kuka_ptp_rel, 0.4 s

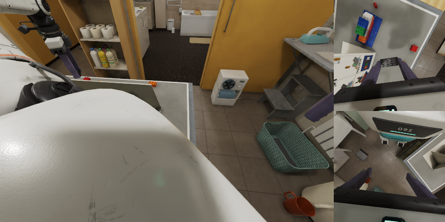R joints 121 14 -66 94 -54 115 -85, 303 -31 392, 0 1 -100, 1 100 1, 128. L joints 39 123 -79 59 130 -77 -78, 66 785 153, 0 -1 -100, 22 98 -1, 63. Torso joints 403. Base. Head 54 49. Camera 115 64 489, 38 54 -75, 81 -58 0

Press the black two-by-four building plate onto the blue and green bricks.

R: PTP_REL {A1 0.12, A2 0.00, A3 0.07, A4 -0.15, A5 0.09, A6 0.12, A7 -0.04}
L: PTP_REL {A1 5.50, A2 -2.71, A3 -3.89, A4 -13.30, A5 -1.24, A6 -5.60, A7 -25.02}
L: GRIP(52.7)
SET_torso({t1 -1.2})
